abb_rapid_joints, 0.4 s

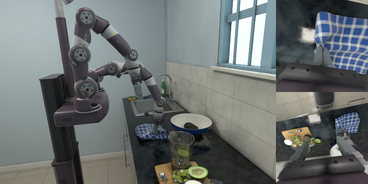R joints -15 -3 7 133 -3 36 18, 331 -123 1272, 14 0 -99, 0 100 0, 94. L joints -19 70 12 73 7 37 11, 451 41 949, -21 0 -98, 2 100 -1, 6. Torso joints 928. Camera 213 -1038 1513, 12 96 -24, 99 -14 -6
T_ROB_R: MoveAbsJ [-15.3,-3.2,6.9,132.8,-3.3,35.7,17.7], vmax, fine, tool0;
T_ROB_R: g_MoveTo 94.0;
T_ROB_L: MoveAbsJ [-18.5,69.5,11.7,72.9,6.7,37.4,11.4], vmax, fine, tool0;
T_ROB_L: g_MoveTo 5.7;
Set_torso [928.3];

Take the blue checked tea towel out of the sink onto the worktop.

T_ROB_L: MoveAbsJ [-17.0,68.5,12.2,72.8,17.5,37.2,0.9], vmax, fine, tool0;
T_ROB_L: g_MoveTo 4.9;
